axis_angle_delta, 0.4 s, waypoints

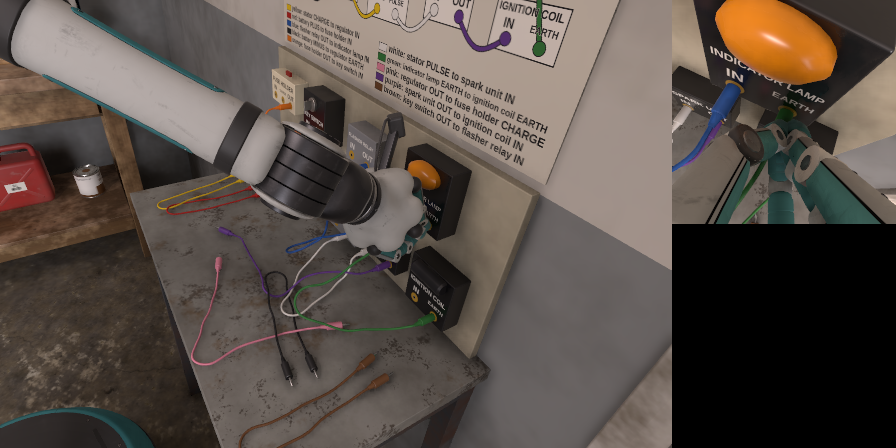R 633 -471 215, 80 -4 -60, -41 -78 -48, 3, tips 0 -5 148, 7 2 150, -2 8 150, -12 11 147, -13 -7 147. Base. Camera 216 -711 553, 59 55 -59, 71 -70 5

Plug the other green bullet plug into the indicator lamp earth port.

position: 0.6 -0.2 0.1; rotation: -0.34 -0.81 -0.48 0.6; gripper: 0.0; thumb: 0.0 1.1 -0.6; index: -1.9 0.2 -1.0; middle: -0.6 -1.9 -1.0; ring: 1.1 -1.0 -0.7; little: 1.3 0.7 -0.8
base: 0.0 0.0 0.0
